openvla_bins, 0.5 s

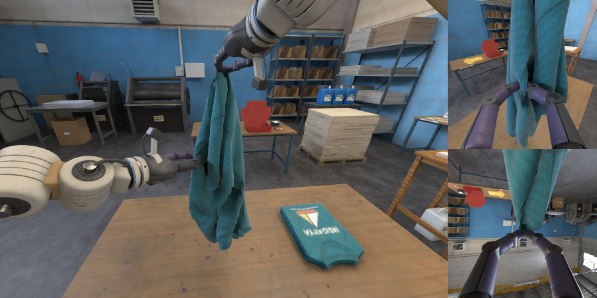R 10 -193 397, -33 -5 94, -94 14 -32, 0, tips 0 -6 147, 0 8 148. L -76 24 451, 60 -13 79, 79 25 -56, 0, tips 0 6 147, 0 -9 148. Base. Head -13 24. Camera 804, 0 -91 -41

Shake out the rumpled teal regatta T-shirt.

142 132 129 128 128 128 0 128 128 128 128 128 128 93 99 103 115 127 139 0 128 128 128 128 128 128 128 128 128 128 128
